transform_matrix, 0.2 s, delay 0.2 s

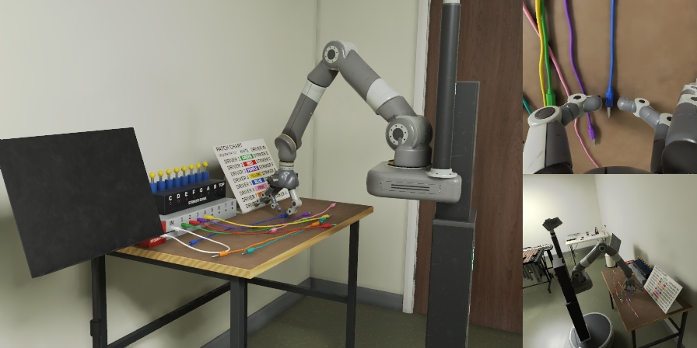R 557 -197 25, 6 -2 -100, 91 -41 7, 24, tips 0 -25 158, 30 122 159, 0 22 160, -30 125 157. Base. Camera -202 1986 545, 36 -92 -16, -93 -37 1
matrix: 0.412 0.909 0.065 0.557 0.911 -0.411 -0.024 -0.197 0.005 0.069 -0.998 0.025; gripper: 0.024; thumb: 0.000 -0.025 0.158; index: 0.030 0.122 0.159; middle: 0.000 0.022 0.160; ring: -0.030 0.125 0.157
base: 0.000 0.000 0.000

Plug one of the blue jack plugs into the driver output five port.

matrix: 0.416 0.907 0.066 0.557 0.909 -0.415 -0.031 -0.197 -0.001 0.073 -0.997 0.004; gripper: 0.013; thumb: 0.000 -0.020 0.158; index: 0.030 0.125 0.157; middle: 0.000 0.017 0.160; ring: -0.030 0.124 0.157
